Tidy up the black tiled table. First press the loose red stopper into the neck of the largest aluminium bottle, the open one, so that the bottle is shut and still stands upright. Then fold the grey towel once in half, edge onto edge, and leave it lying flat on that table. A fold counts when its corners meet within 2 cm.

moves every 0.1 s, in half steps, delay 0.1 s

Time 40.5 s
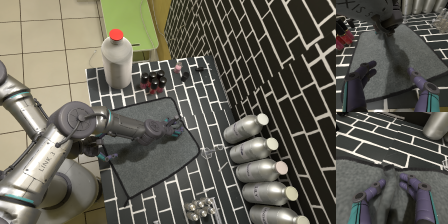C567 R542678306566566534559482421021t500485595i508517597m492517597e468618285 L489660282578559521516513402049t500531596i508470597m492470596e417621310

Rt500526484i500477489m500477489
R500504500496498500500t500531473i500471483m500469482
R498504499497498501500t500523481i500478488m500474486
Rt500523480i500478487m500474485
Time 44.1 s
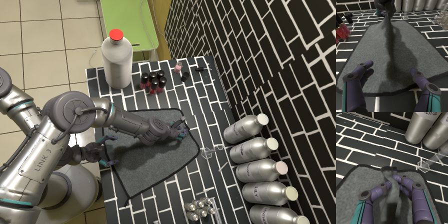C567 R544667299568569524551479417000t500497591i508506594m492508595e469606287 L490667279578557524521512403061t500537596i508464597m492464597e418625306

L502544486e489548468
L499532491501498498500e490532477
L500522496500498500500e492522484
L500516500
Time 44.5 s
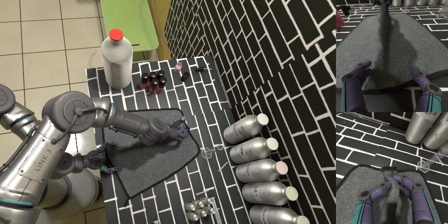C567 R544667299568569524551479417000t500497591i508506594m492508595e469606287 L490676276579556526524511404065t500539596i508462597m492462597e416635299

L500512500t500498500i500502500m500502500
hold
L499506502t500496500
L499506504504502501500t500498500
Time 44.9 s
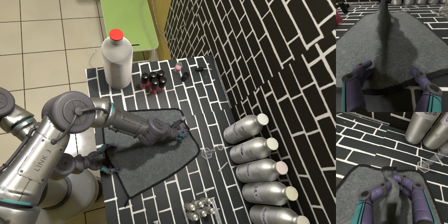C567 R544667299568569524551479417000t500497591i508506594m492508595e469606287 L490677276579556526524510404063t500537596i508463597m492463596e415637298

Lt500481499i500515500m500515500
Lt500464492i500529496m500529496
L499506504505500504500t500454481i500538490m500538490
L499504502506502502500t500464479i500531487m500533487
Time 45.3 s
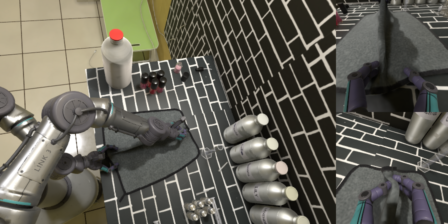C567 R544667299568569524551479417000t500497591i508506594m492508595e469606287 L490678276579556526523512403026t500516594i508481596m492476596e415637298

L501502498504502501500t500479485i500522489m500528488
L501502498502502501500t500491495i500511495m500516494
L500502500502502501500t500503504i500501501m500505500
L500502500504502501500t500518508i500489504m500493503
